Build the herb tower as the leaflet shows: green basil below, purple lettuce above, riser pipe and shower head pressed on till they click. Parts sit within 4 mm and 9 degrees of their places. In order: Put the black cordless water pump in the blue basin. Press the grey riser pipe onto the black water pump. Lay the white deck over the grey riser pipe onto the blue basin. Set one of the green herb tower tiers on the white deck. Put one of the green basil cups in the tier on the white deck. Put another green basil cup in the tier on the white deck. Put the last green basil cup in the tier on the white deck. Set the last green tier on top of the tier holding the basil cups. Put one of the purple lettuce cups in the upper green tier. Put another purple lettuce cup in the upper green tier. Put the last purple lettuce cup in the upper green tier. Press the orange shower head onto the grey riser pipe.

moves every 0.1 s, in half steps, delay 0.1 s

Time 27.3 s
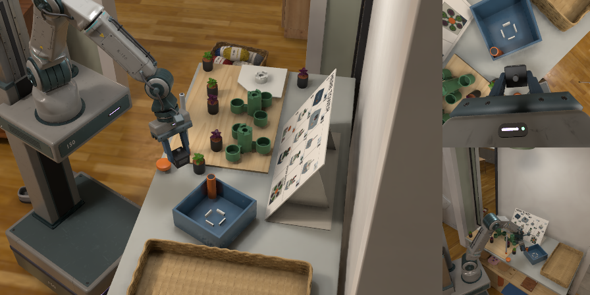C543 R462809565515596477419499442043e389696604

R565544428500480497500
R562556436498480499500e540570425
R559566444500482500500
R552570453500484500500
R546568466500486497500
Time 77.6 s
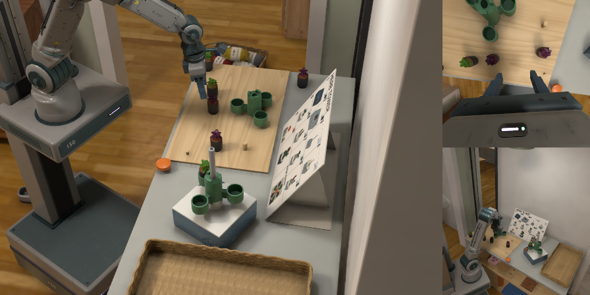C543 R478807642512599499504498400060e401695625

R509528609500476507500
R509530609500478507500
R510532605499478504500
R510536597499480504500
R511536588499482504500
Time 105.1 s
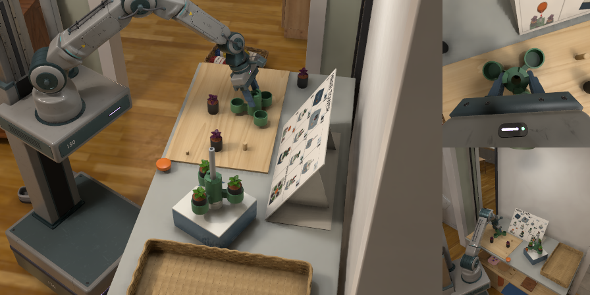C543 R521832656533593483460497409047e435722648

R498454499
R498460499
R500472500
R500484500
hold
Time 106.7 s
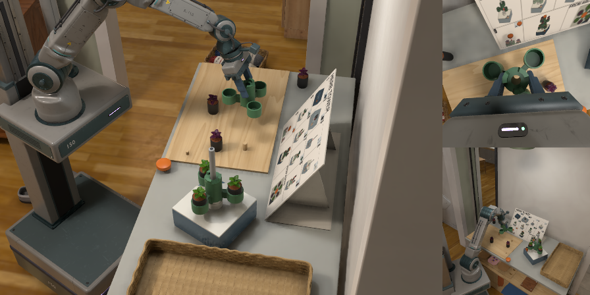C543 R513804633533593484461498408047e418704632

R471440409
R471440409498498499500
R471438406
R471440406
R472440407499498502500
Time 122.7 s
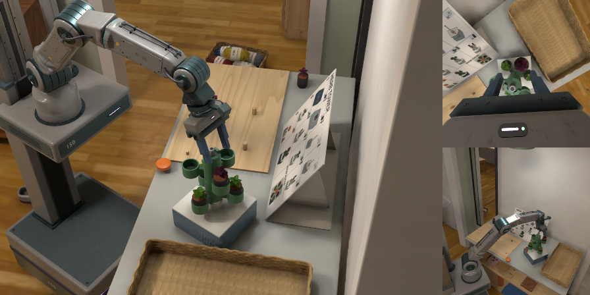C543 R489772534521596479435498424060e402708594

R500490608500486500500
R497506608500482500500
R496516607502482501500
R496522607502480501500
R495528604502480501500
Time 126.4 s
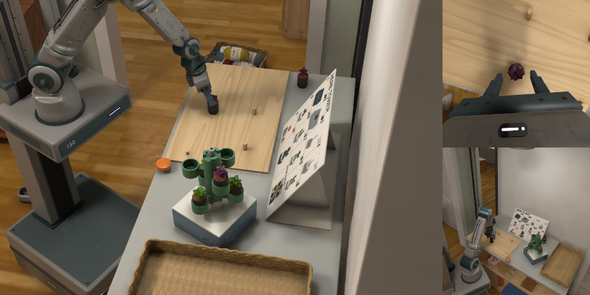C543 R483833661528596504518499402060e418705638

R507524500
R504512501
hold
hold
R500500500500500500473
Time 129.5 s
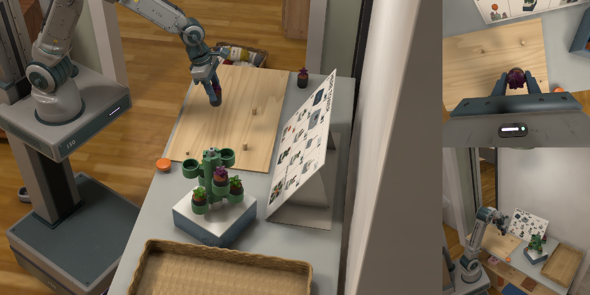C543 R488801626527596489466499406038e400694627

R510456416500538500500
R508458415500538500500
R508460413499538502500
R508462413499536502500
R509462411500536500500
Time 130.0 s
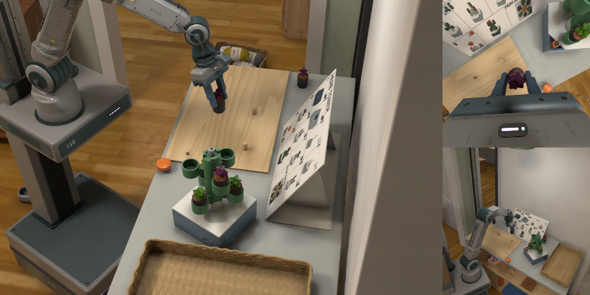C543 R491789603521596480435498424038e399694625

R508464408498538499500
R508468405498538499500
R510470402500538500500
R509474396500538500500
R509480394500536500500
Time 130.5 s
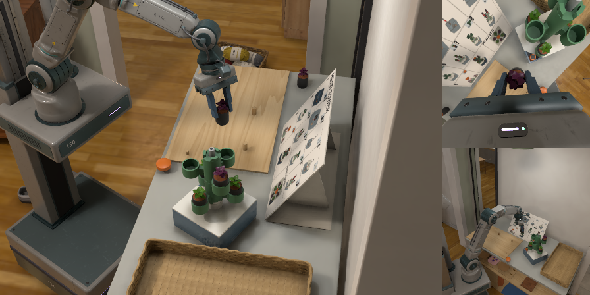C543 R493780578513596474413498451038e404698619

R506494397498532499500
R505504406498528499500
R505512430498520499500
R504512456500512500500
R501508481
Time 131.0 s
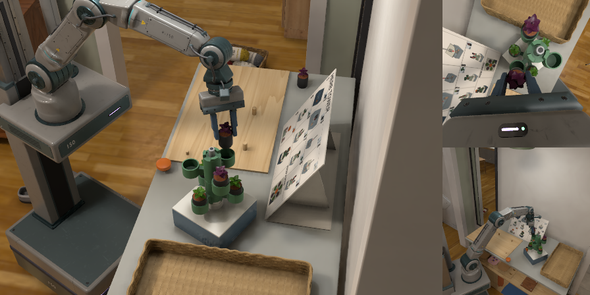C543 R494779553505595471403498476038e413707610

R499502494
hold
hold
hold
R499508502500502500500
R497516500
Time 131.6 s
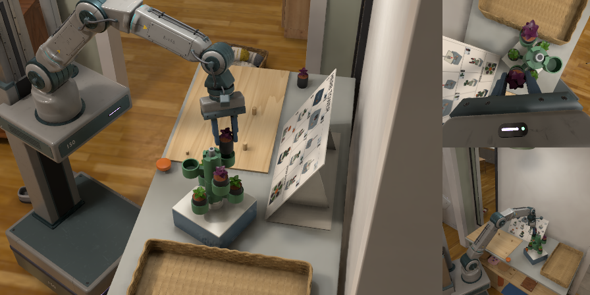C543 R494780551505595471402498478038e414709608

R500522500
R500522500498500499500
R499524502
R499524502
R500528500
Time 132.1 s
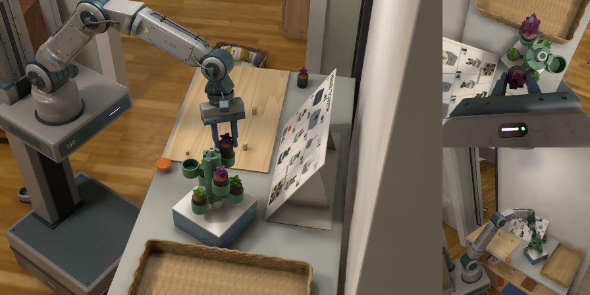C543 R494785551505595470402498479038e415709608

R501526498
R500514500
hold
hold
hold
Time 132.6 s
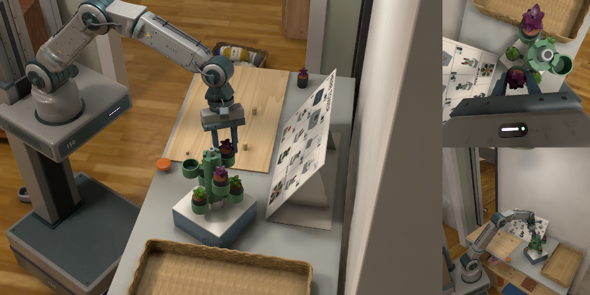C543 R494790551505595470402498479038e416710608

R500500500500500500515
R500500500500500500512
hold
hold
R499492502
R498480506
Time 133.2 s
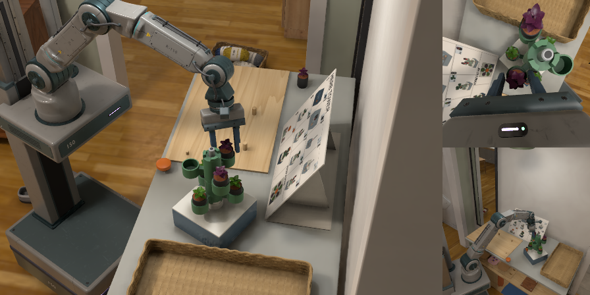C543 R494790551505595470402498479050e416710608

R498462513
R497448522500498500500e483482507
R501446533500496500500
R505458545497492500500
R516476565497486500510
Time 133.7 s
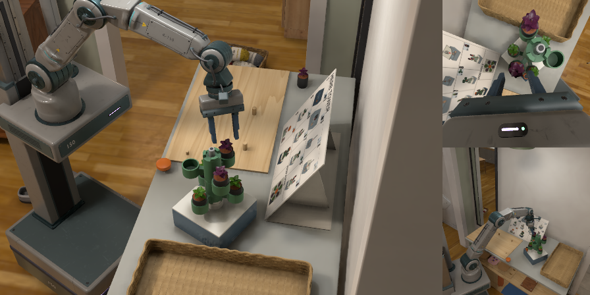C543 R494780555505595470402498478050e412706610

R524490585496480499500
R530502597494476498500
R536512601494472498500
R539518601495470497500
R540522599495468497500
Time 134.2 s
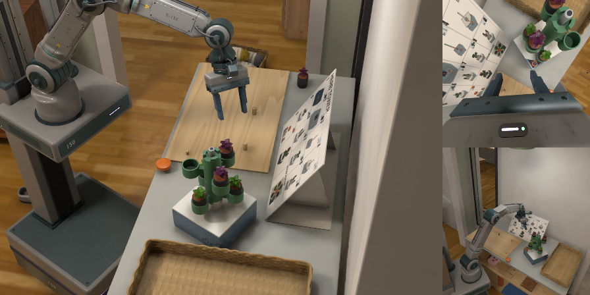C543 R501778578512594467409498460060e411702620

R539526598493468495500
R540530599493466495500
R542530598493466495500
R543532596493466495500
R543534596495464494500
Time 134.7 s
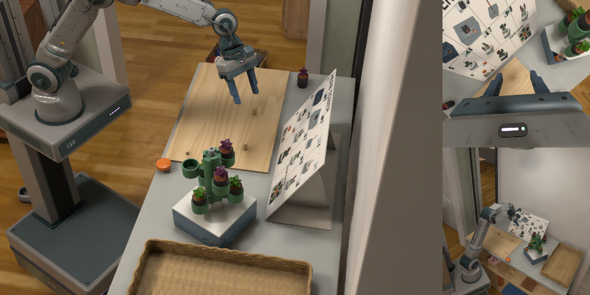C543 R512785604526591467425498434060e414702629

R543534596496464492500
R541534595497464493500
R543536596497464493500
R544536594496464492500e530524516
R544538594496462492500
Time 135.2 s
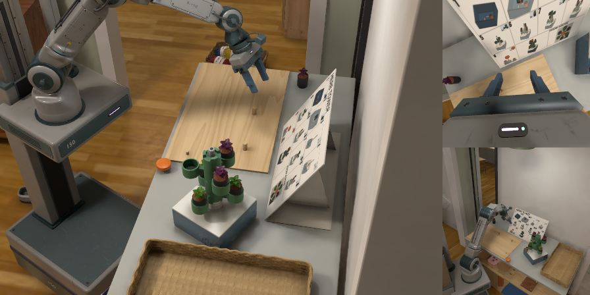C543 R524794630540588475451498413060e420706635

R542538593499464492500
R544538594499464492500
R544540594499466492500
R544542594499466492500
R545542593500466490500
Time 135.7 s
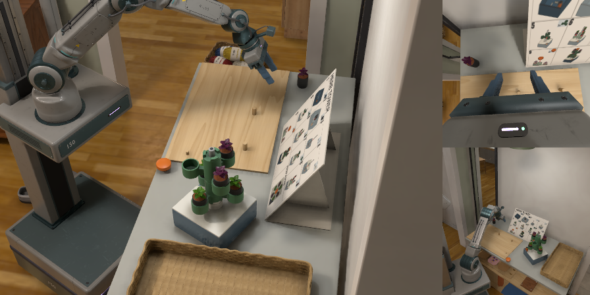C543 R536805655552584488482497402060e430715641

R545540593501468491500
R545542590500470493500
R546544588500470493500
R545546583503472492500
R544546577503476492500
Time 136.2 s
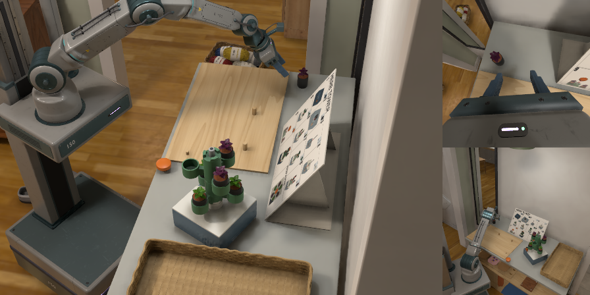C543 R548817680559581505512497401060e441730647

R536540560502482494500
R526528540501488496500
R516516519
R507506507501496498500
R502502501500498500500
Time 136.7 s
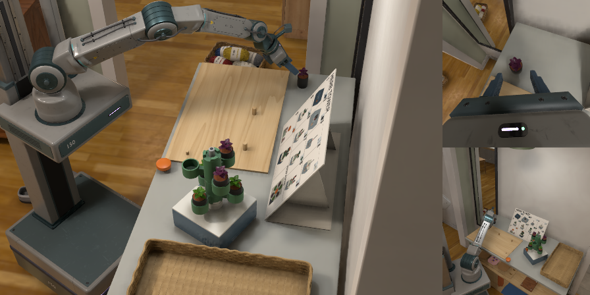C543 R557827694560578514526497404060e448746651

R500498497
hold
hold
hold
R506508502
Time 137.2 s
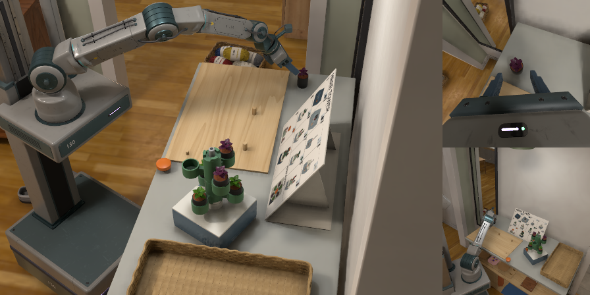C543 R557827695560578515527497404060e448746651

R513518502
R525534506
R534542507
R533544509
R531538507
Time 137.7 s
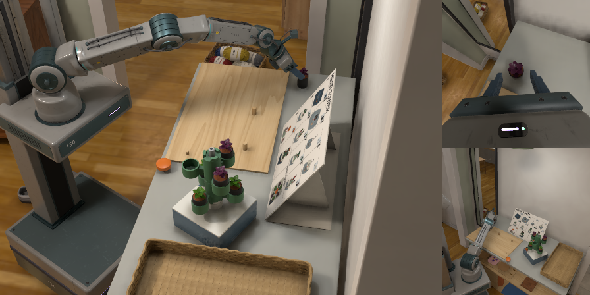C543 R563835696560579515528497404060e451756653

R524530504
R517522504
R509510501501502498500
hold
R500498500500500500500
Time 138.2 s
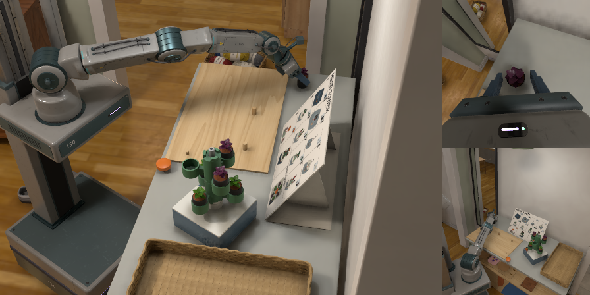C543 R567841698560578515527497404060e453771657

R500498500500500500473
hold
hold
hold
R498496499
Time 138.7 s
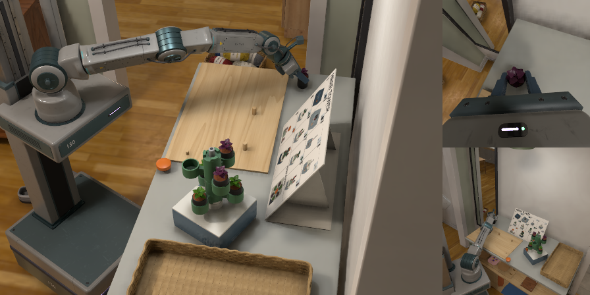C543 R567841698560578515527497404038e453771657

R498482499500500500493
R500466500
R499458502
R499462502
R500476500
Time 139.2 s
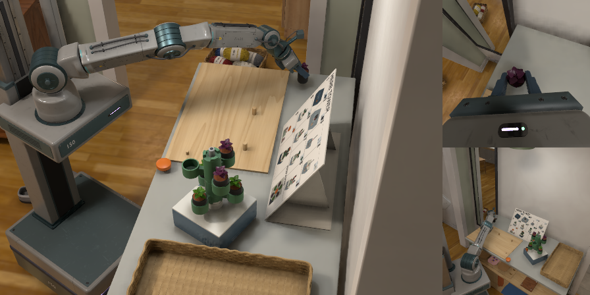C543 R567834698560578515527497404038e452767657

hold
R498498499
hold
hold
R497488490
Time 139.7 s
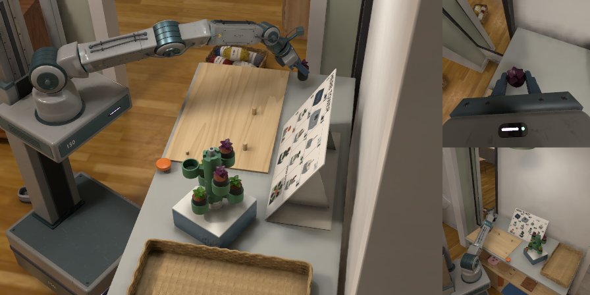C543 R567832698560578515527497404038e452765656

R489476480
R476460461500498500500e492432448
R463454445
R453452428
R443458421
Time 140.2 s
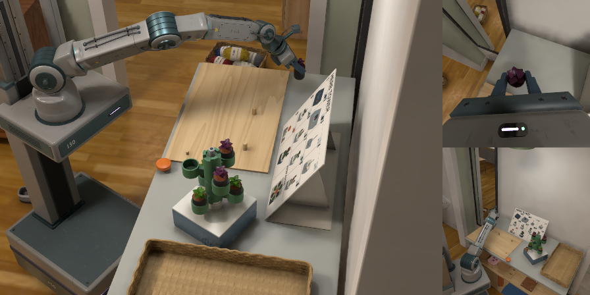C543 R561823688560578515527497404038e450751647

R441462417
R441464417
R441466417
R441468417
R440468414
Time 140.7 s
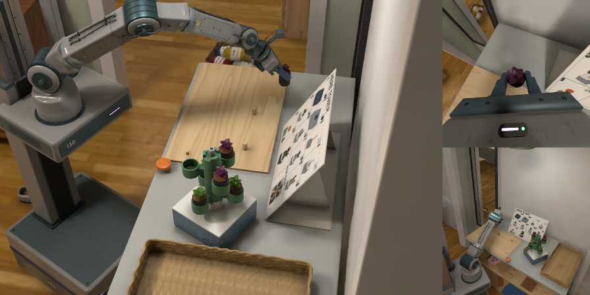C543 R546814665560578515527498404038e439727630

R440468414
R442470415
R442470415
R442468415500502500500e438468435
R443468414500506500500
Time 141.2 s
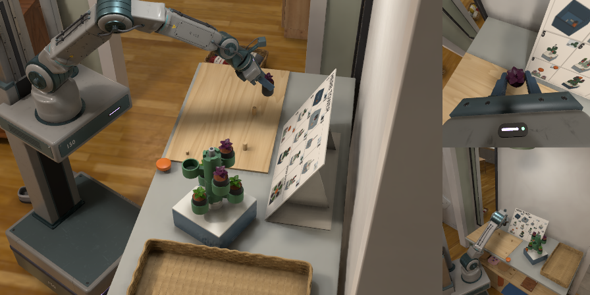C543 R530805642560579515527498404038e424714614

R444470412500512500500
R444470412502520501500
R443470411502524501500
R444470409499526502500
R445470408499528502500
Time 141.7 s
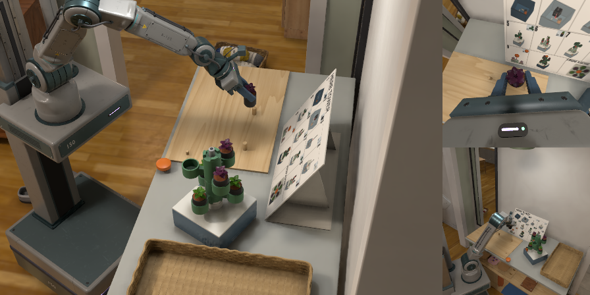C543 R514797619562578506511499401038e406704606

R445470408500530500500
R445470408500530500500
R445470408500530500500
R445470408499532502500
R445470408499532502500
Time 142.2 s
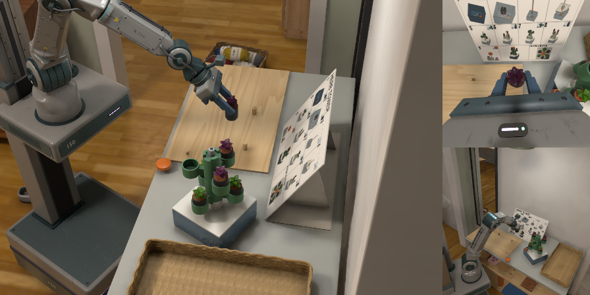C543 R499789594561578489483499401038e391695609

R447468409500532500500
R447470404500532500500
R447472404500530500500
R447472404500530500500
R448476403499528502500e479496495
